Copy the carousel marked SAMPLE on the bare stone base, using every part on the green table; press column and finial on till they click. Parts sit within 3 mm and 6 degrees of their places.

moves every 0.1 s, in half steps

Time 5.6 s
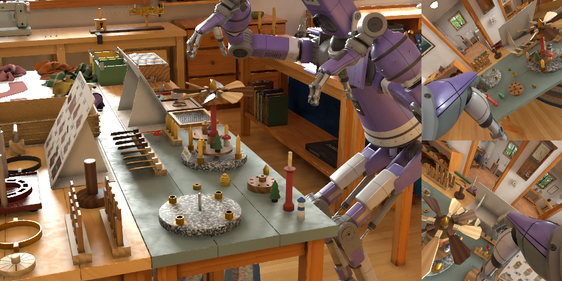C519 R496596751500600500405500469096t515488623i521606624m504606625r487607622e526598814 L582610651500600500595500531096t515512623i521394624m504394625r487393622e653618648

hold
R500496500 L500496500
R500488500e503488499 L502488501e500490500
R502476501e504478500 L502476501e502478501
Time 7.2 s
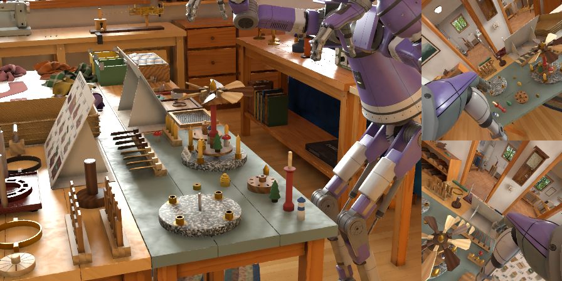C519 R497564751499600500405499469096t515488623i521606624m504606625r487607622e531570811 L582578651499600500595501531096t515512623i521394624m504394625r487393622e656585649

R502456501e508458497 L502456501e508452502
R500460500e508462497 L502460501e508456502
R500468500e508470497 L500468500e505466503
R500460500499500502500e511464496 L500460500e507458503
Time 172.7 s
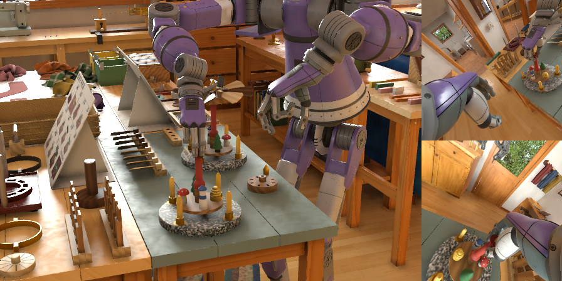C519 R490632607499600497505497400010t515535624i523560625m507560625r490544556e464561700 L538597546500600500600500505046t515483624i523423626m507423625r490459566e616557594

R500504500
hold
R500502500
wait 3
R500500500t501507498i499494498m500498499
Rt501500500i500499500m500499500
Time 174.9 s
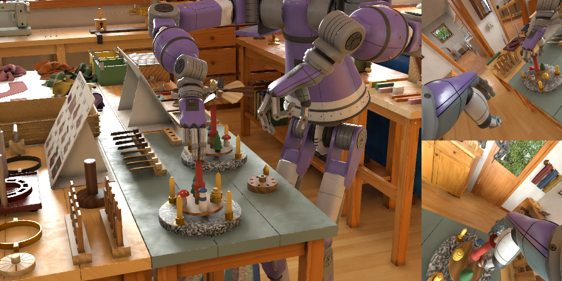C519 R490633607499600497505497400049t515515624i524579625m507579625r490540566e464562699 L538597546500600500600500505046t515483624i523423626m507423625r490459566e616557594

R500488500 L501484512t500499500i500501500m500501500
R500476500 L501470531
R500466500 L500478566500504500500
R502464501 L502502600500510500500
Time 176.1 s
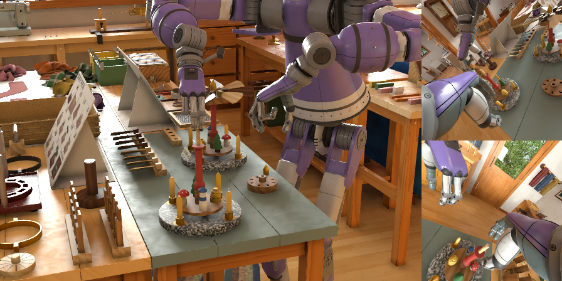C519 R490611607499600497505497400049t515515624i524579625m507579625r490540566e462550702 L537616600500600500597500475044t515483624i523424626m507424625r490459566e633563599

R455432525 L492574607500524500500
R432428541e483466556 L493574609502524501500
R411432549503500499500e482472567 L494570608502524501500
R399442550e485486561 L495572606500522500500
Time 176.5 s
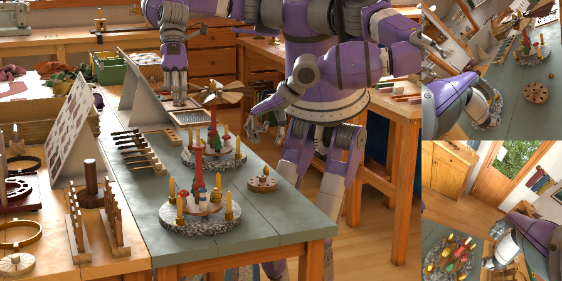C519 R476597615499600497505497400049t515515624i524579625m507579625r490540566e459544713 L535631623500600500591500458044t515483624i523424626m507424625r490459566e628569598

R391456549e486498553 L495574606500522500500
R385464548503498499500e489504548 L495576606500520500500
R384478556e491510544 L497582598502518501500
R386484564503500499500e492512545 L497586582502516501500
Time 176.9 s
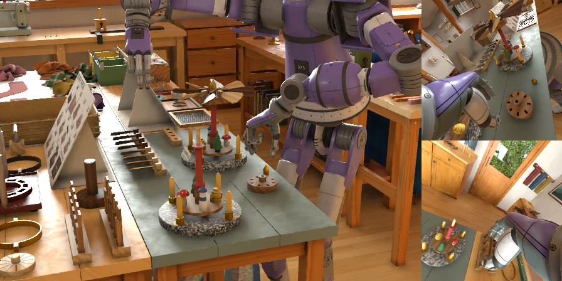C519 R453589626500600499506499400049t515515624i524579625m507579625r490540566e456545724 L534647645500600500584500446044t515483624i523424626m507424625r490459566e618581598

R395494570e493512543 L498580556500510500500
R405510571e494516541 L500568533500506500500
R426522560 L500552513
R451536543502500501500 L500536504
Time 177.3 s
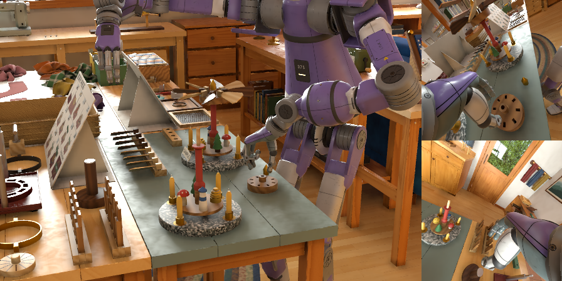C519 R434590640500600499505499400049t515515624i524579625m507579625r490540566e455548733 L534662653500600500581500441044t515483624i523424626m507424625r490459566e613590602

R474540523 L502520501
R490532508
R497520503
hold
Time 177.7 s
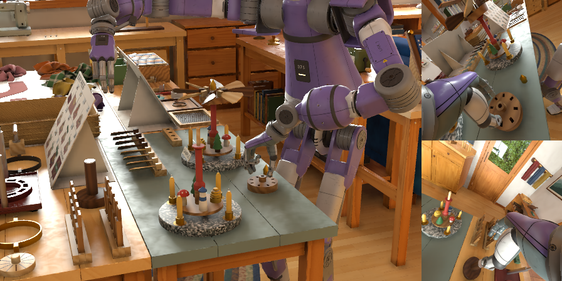C519 R430597643500600500505500400049t515515625i524579625m507579625r490540566e455551734 L534664653500600500581500441044t515483624i523424626m507424625r490459566e613592602

hold
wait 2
L506510507
L511520514
L511526514
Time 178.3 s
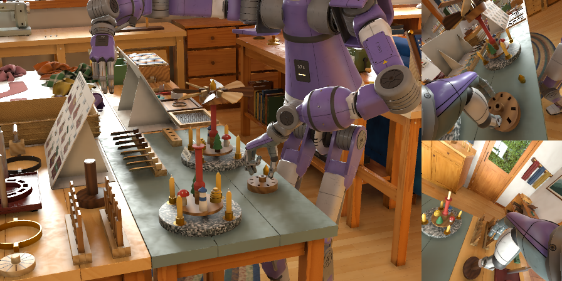C519 R430597643500600500505500400049t515515624i524579625m507579625r490540566e455551734 L535666654500600500581500441044t515483624i523424626m507424625r490459566e613593603

L507526508
L504518502
hold
hold
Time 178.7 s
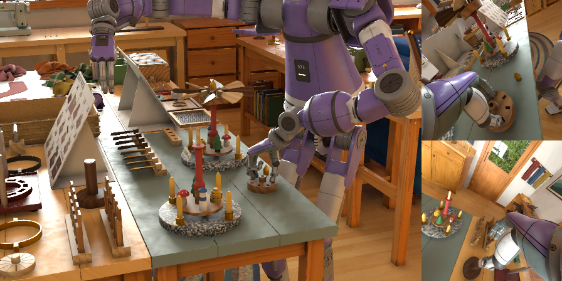C519 R430597643500600500505500400049t515515624i524579625m507579625r490540566e455551734 L536670656500600500581500441044t515483624i523424626m507424625r490459566e614595604

hold
L498500499t500495500i500507500m500506500
Lt500489500i500512500m500511500
Lt500489500i500513500m500512500
Lt500489500i500514500m500513500
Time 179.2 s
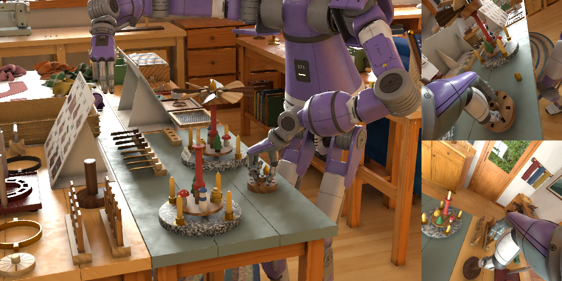C519 R430597643500600500505500400049t515515625i524579625m507579625r490540566e455551734 L536670655500600500581500441022t515472624i523436626m507435626r490459566e614595604

Lt500490500i500507500m500506500
Lt500496500i500506499
Lt500498499m499503499
Lt501492497i499507498m499507497r500500498
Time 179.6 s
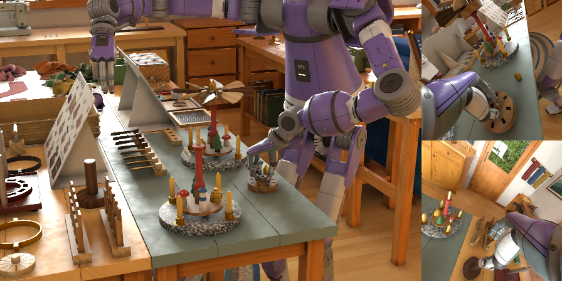C519 R430597643500600500505500400049t515515625i524579625m507579625r490540566e455551734 L536670655500600500581500441015t515470625i524441626m506439626r490459566e614595604

L500498500t501485495i498509497m499509496r500500497
L500484500t502483494
L498464499t501482494i499509497m500509496r500500497
L495440497i499509497r500500497
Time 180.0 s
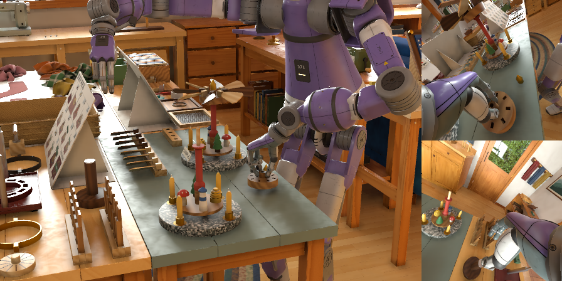C519 R430597643500600500505500400049t515515625i524579625m507579625r490540566e455551734 L536665655500600500581500441013t515469624i524442626m506440625r490459562e614593603

L490420493t501485495
L474400481500498500500t501483494r500500497
L457388469
L441392457500496500500r500499497
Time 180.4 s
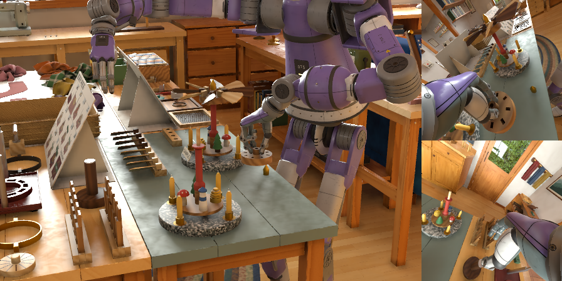C519 R430597643500600500505500400049t515515625i524579625m507579625r490540566e455551734 L529644651500600500582500442013t515469624i524443626m506440625r490459559e612585599

L431400448500494500500t502483495
L428398440500490500500e456440482
L434398443500490500500r500499498
L439398441500488500500
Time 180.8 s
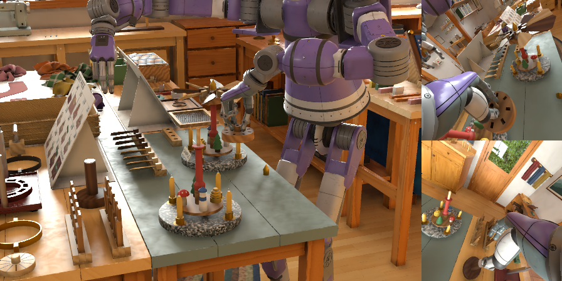C519 R430597643500600500505500400049t515515624i524579625m507579625r490540566e455551734 L515623639500600500585500448013t515469624i524443626m506440625r490458556e604573595

L440398439500488500500
L438404429500488500500
L435412421500490500500
L432432409500490500500e453464502
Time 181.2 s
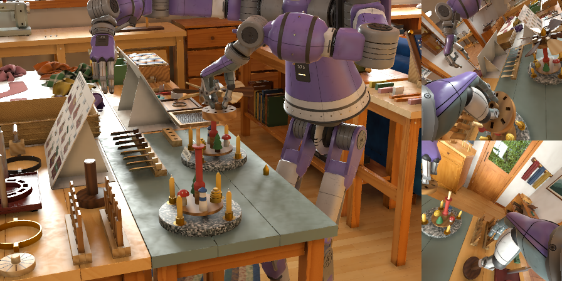C519 R430597643500600500505500400049t515515625i524579625m507579625r490540566e455551734 L502604623500600501589500455013t515469624i524443626m506440625r490458556e595564594

L434454405500492500500e448472507
L443484414500494500500
L456510433497496501500
L476532462497496501500
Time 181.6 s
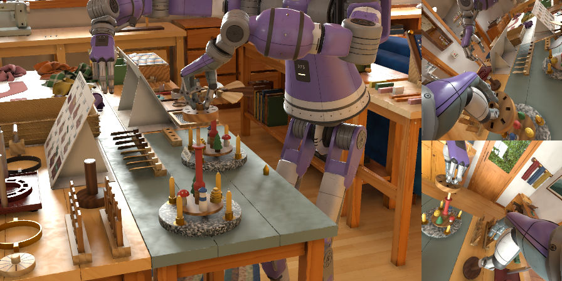C519 R430597643500600500505500400049t515515625i524579625m507579625r490540566e455551734 L491602607500600501591500458012t515469624i524443626m506440625r490458556e586561596

L492534485
L499524497
hold
L500502500
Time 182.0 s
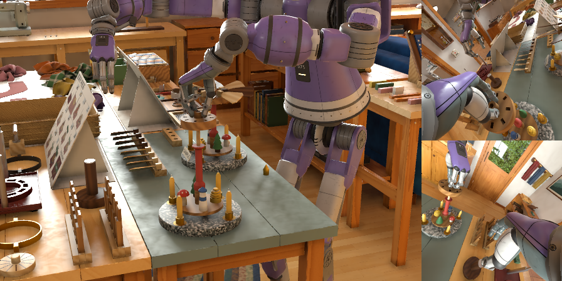C519 R430597643500600500505500400049t515515624i524579625m507579625r490540566e455551734 L491605606500600500591500459012t515469624i524443626m506440625r490458556e585564596

hold
hold
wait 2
L499502502504498502500
L499504502503498503500
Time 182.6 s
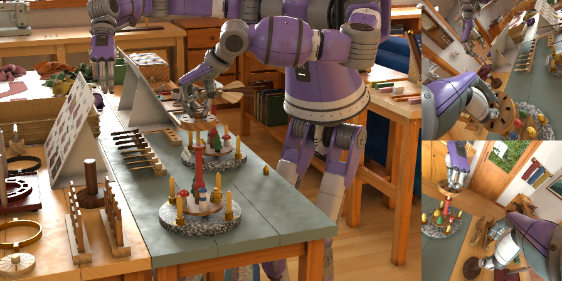C519 R430597643500600500505500400049t515515625i524579625m507579625r490540566e455551734 L491606606499600502592501460012t515469624i524443626m506440625r490458556e585564596

L499506502
L499506502
L500506500
L500506500
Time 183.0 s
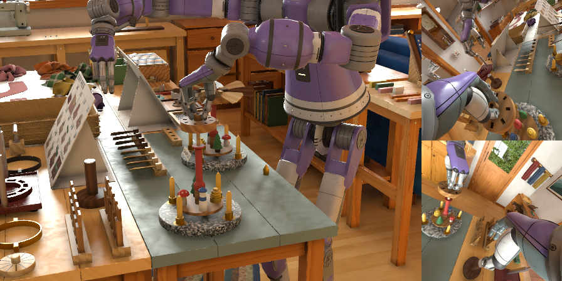C519 R430597643500600500505500400049t515515625i524579625m507579625r490540566e455551734 L491607607498600501592502460012t515469624i524443626m506440625r490458556e586565596

L500506500
L500506500
L500508500
L500510500
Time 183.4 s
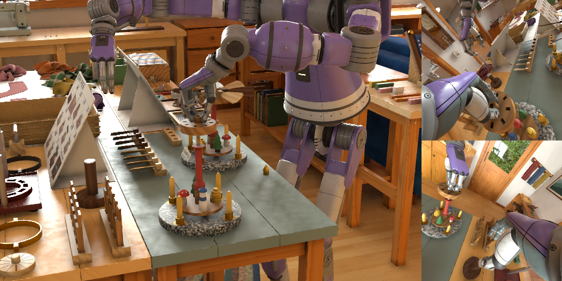C519 R430597643500600500505500400049t515515624i524579625m507579625r490540566e455551734 L491609607498600501592502460012t515469624i524443626m506440625r490458556e586566596

L500512500
L500512500
L500512500
L500512500
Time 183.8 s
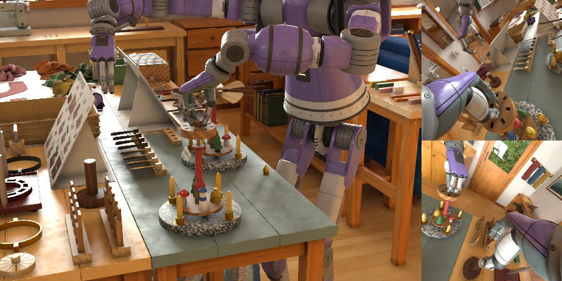C519 R430597643500600500505500400049t515515625i524579625m507579625r490540566e455551734 L491611607499600501592502460012t515469624i524443626m506440625r490458556e586567597

L500512500
L500512500
L500512500
L500510500
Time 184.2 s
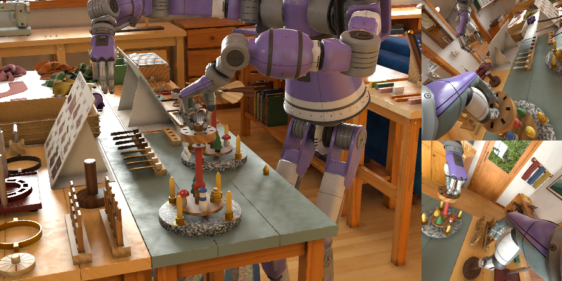C519 R430597643500600500505500400049t515515624i524579625m507579625r490540566e455551734 L490614607498600501592502460012t515469624i524443626m506440625r490458556e586569597

L502510501
L502512501
L500512500
L500512500
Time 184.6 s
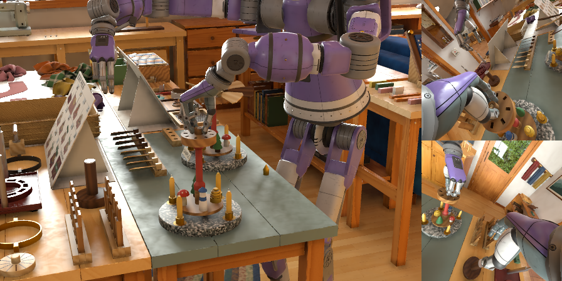C519 R430597643500600500505500400049t515515624i524579625m507579625r490540566e455551734 L491616607499600501592502460012t515469624i524443626m506440625r490458556e586570597

L500512500
L500512500
L500510500e498498499
L500508500
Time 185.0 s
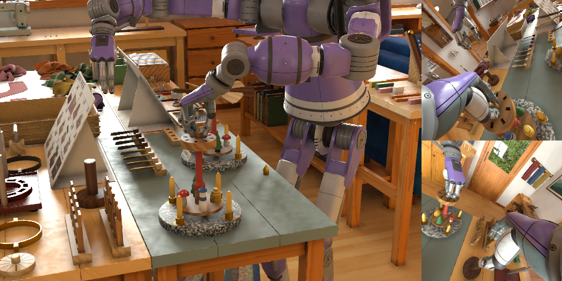C519 R430597643500600500505500400049t515515624i524579625m507579625r490540566e455551734 L491619607498600501592502460012t515469624i524443626m506440625r490458556e586571597

hold
hold
L500500500
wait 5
Lt501491498i499505499m500505499
Lt499500500i500501500m500501500
Lt500501500i500499500m500499500
Lt500501500i500498500m500498500
Lt500501500i500497500m500497500
Lt500502500i500497500m500497500
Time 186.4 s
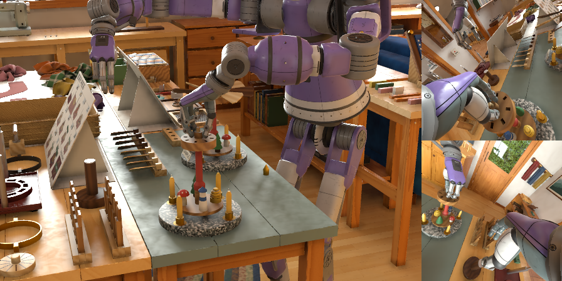C519 R430597643500600500505500400049t515515624i524579625m507579625r490540566e455551734 L491619607498600501592502460017t515471624i524441626m507438626r490458556e586570597

Lt500509499i500489499m500492499r500501504
Lt500516499i499484499m500487499r500501505
Lt500515500r500501506
Lt500506500r500501506
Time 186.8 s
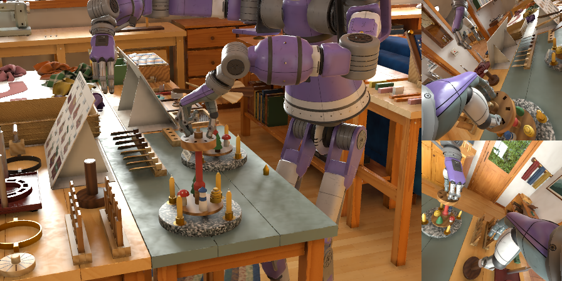C519 R430597643500600500505500400049t515515624i524579625m507579625r490540566e455551734 L491619607499600501592502460044t515485624i524426625m507426625r490459561e586570597

Lt500498500r500501505
Lt500496500
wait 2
Rt500499500i499501500m500499500
Rt500494501i498508501m499490497
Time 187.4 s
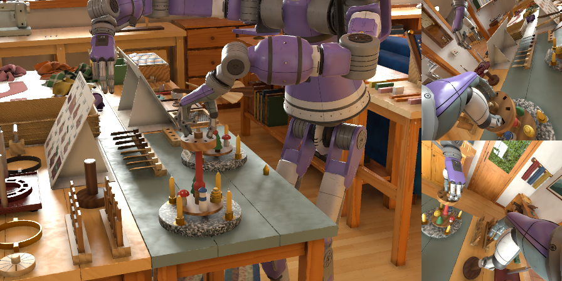C519 R430597643500600500505500400049t515515625i524579625m507579625r490540566e455551734 L491619607498600501592502460044t515483624i523424625m507424625r490460566e586570597

Rt500484501i495517501m498472479
Rt500477499i494522499m499467460
Rt501480497i494517497m501479461
Ri496510497m501492475
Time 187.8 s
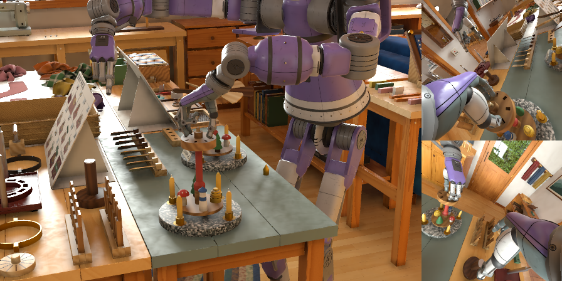C519 R430597643500600500505500400065t515493624i517602625m505545587r490540566e455551734 L491619607498600501592502460044t515483624i523424625m507424625r490460566e586570597

Rt500495499m501499488
hold
Rm500500496
R500494500500502500500t500509502i500490502 L500496500
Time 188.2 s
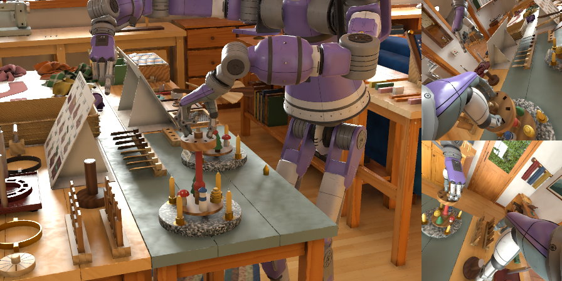C519 R430597643500600500505500400072t515488623i515606623m506544575r490540566e455551734 L491619607498600501592502460044t515483624i523424625m507424625r490460566e586570597

R498474504500506500500t500515502i500484502 L500484500
R498450514499516502500t500515501i500483501 L500468500
R492430540501536503500t500511500i500488500 L503458499
R487426571501556503500t500509499i500488500 L511450496500498500500
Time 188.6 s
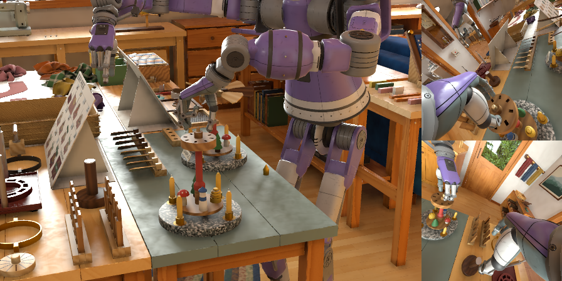C519 R429588646499600500492500400046t515504625i515587625m506543574r490540566e455547739 L491613606498600501592502460044t515483624i523424625m507424625r490460566e586568597

R485450599502570505500t500511500i500487500 L530440483500490500500
R495486610502576505500t500512500i500488500 L550434468500480500500
R505512608503580503500t500511500i500489500 L574438450501468498500e585462484
R517530596505580504500t500509500i500495500 L591448443501462498500
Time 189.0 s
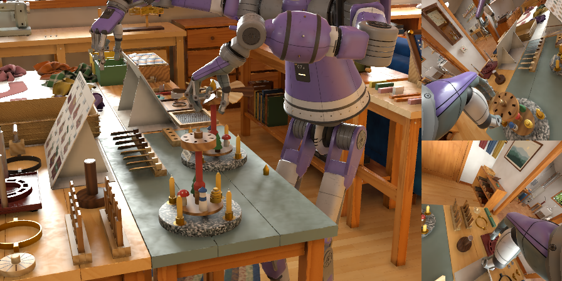C519 R427583668496600502442500418026t515517625i515573625m506543574r490540566e459546760 L500600600498600501596502473044t515483624i523424625m507424625r490460566e597561594

R528552577505580503500t500508500i500495500e513510539 L598462435500456500500
R537564557505580503500t500502499i500495499e503506508 L598472431500454500500
R542574537507580503500t500499500i499499500e489504475 L597480428503452499500
R546582524508582502500t500499500i499500500e480502444 L599484425501450498500
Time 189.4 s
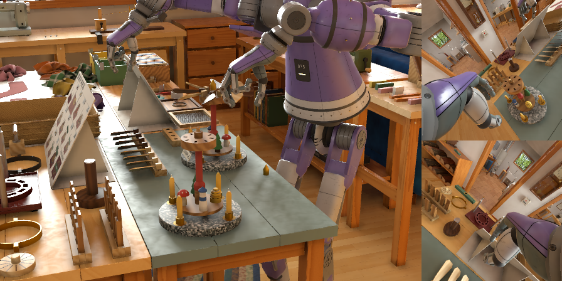C519 R435595682497600508407500464018t515523624i515567625m506543574r490540566e460548763 L522594586498600501600502506044t515483624i523424625m507424625r490460566e619557595

R550582512507580499500t500507499i500495499m500500499r500500499 L595484423500452500500
R550582506507580499500t500503500i500499500m500501500r500499500 L595482423500456500500
R552588502510582498500t500504499i500496499r500499500 L593486424501460498500
R552588498510580498500t500499501i500503501m500500501r500500501e485522394 L581494430501468498500
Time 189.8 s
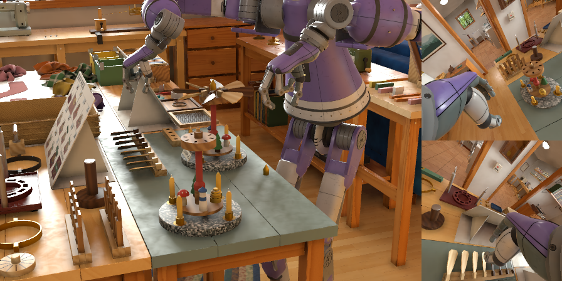C519 R445612684503599512402500521014t515526624i515566625m506544574r490540566e456551746 L542590570498600500593502538044t515483624i523424625m507424625r490460566e635556599

R550594497508580497500i500502500e493520397 L562514443500478500500
R545598499506580496500e499520407 L542532462498488499500
R542608500504582495500e504538420 L522536481
R538610500504578495500e509556438 L507528494
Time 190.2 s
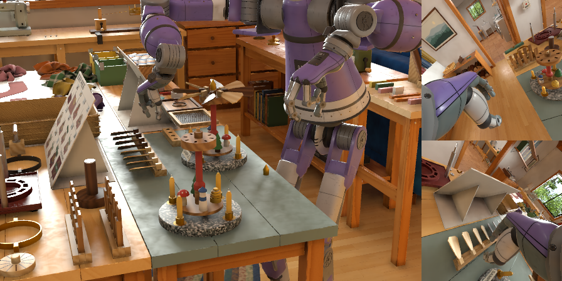C519 R455632684512599512430500571015t515525625i515568625m506543574r490540566e455556727 L551595562498600500588502548044t515483624i523424625m507424625r490460566e642557602

R530612501504570495500e510568454 L500516500500500500500
R520602500502556496500e513562468
R511582501499538497500
R504558500498522499500
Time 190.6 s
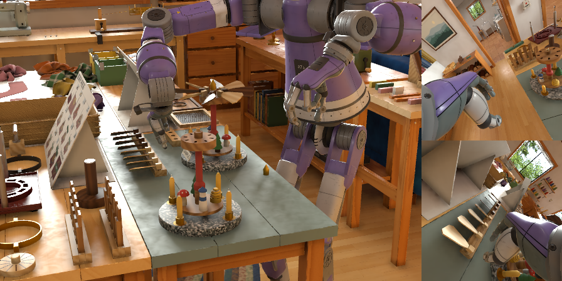C519 R460653683519598507465500594015t515525625i515568625m506543574r490540566e458569719 L551597562498600500588502548044t515483624i523424625m507424625r490460566e642557602

R504546502500510500500
R500532500
R500516500
hold
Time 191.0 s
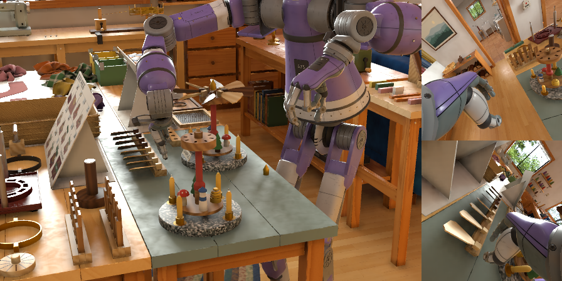C519 R460661684520598507469500595015t515525625i515568625m506543574r490540566e459573718 L551597562498600500588502548044t515483624i523424625m507424625r490460566e642557602

R500500500
hold
hold
R488506497500502500500
R478516494500504500500
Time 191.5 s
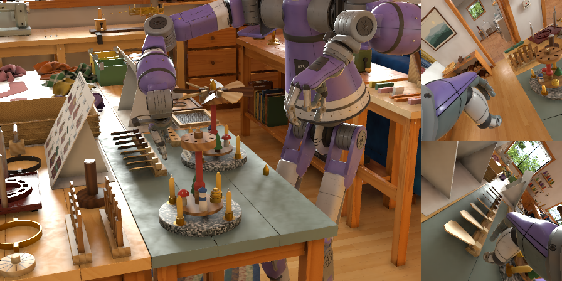C519 R459661683519598506470500595015t515525625i515568625m506543574r490540566e459574717 L551597562498600500588502548044t515483624i523424625m507424625r490460566e642557602

R477526494
R481532493498502499500
R489530495
R498524499
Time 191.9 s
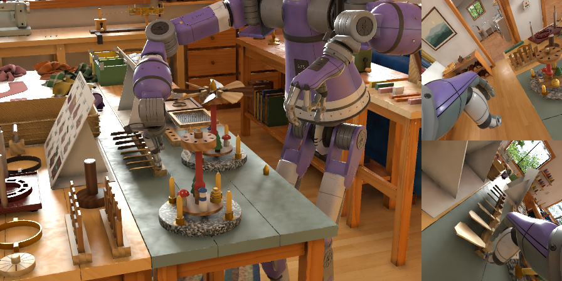C519 R456667682520598506472500596015t515525625i515568625m506543574r490540566e461577715 L551597562498600500588502548044t515483624i523424625m507424625r490460566e642557602

R500514500
hold
hold
hold
Rt500507500i500496501
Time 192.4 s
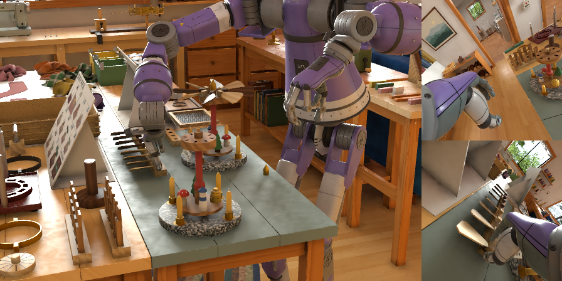C519 R456669682520598505471501596015t515526625i515568625m506543574r490540566e461578714 L551597562498600500588502548044t515483624i523424625m507424625r490460566e642557602

Ri500491501
Ri500489500
Rt500506499i500493499
Rt500502499
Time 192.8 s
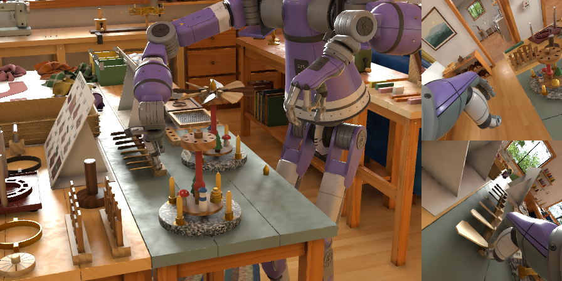C519 R456669682520598505472500596003t515533625i516558626m506543574r490540566e461578714 L551597562498600500588502548044t515483624i523424625m507424625r490460566e642557602

Rt500507498i501492498m500500499r500500499
Rt502514496i503485495m500500497r500500497
Rt502521492i504478490
R500498500t503523491i505476489m500500497r500500497
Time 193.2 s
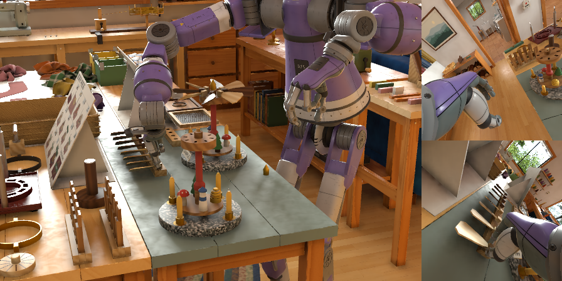C519 R456669682520598506472500596000t515535624i518556625m506543572r490540564e461578714 L551597562498600500588502548044t515483624i523424625m507424625r490460566e642557602

R500484500t503525489i504474487m500500497r500500497
R499468497m500500497r500500497
R502454496t503525489m500500497r500500497e489470506
R504444491500496500500m500500497r500501497
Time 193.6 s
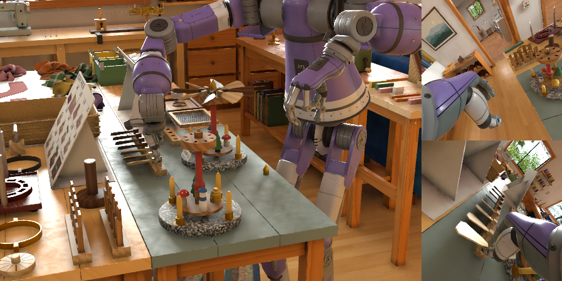C519 R456662682520598505471501596000t515536624i516556625m506544568r490540560e460575716 L551597562498600500588502548044t515483624i523424625m507424625r490460566e642557602

R511428472502484501500
R520414448502470501500t504525489m500500497r500501497
R530412421502456501500
R535416406502446501500m500500497r500501498e519452431
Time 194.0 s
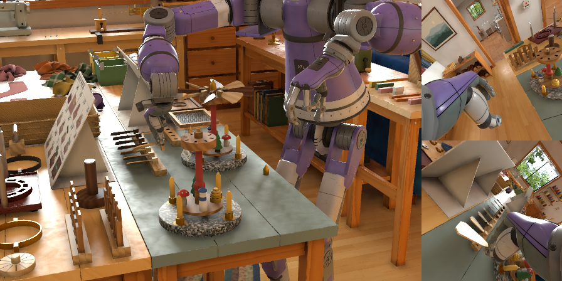C519 R460644669517598510448500586000t515536624i516556625m506544565r490541557e460566711 L551597562498600500588502548044t515483624i523424625m507424625r490460566e642557602

R539422401501440503500e528438420
R542420400499436502500e534430423
R542418400499432502500m500501499r500501499e536436433
R542418405499428502500e534444445
